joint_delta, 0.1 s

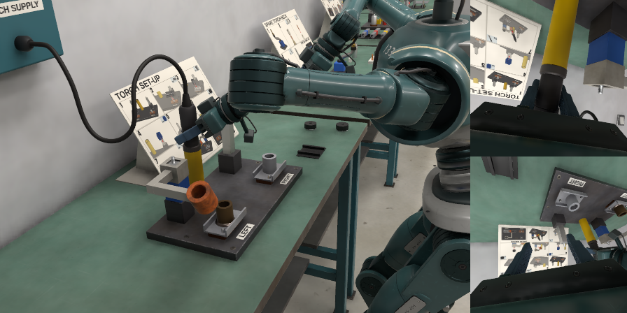R joints 119 43 -102 142 -111 68 -99, 379 -73 1086, 58 28 -77, -43 90 0, 69. L joints 112 45 -122 121 32 -72 104, 559 213 1050, 85 15 -50, -18 98 0, 37. Torso joints 408. Base. Camera -2 1069 1460, 41 -81 -42, -91 -42 -7

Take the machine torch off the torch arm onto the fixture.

R500501500501499500501500 L503501500501503503493463 B500500500
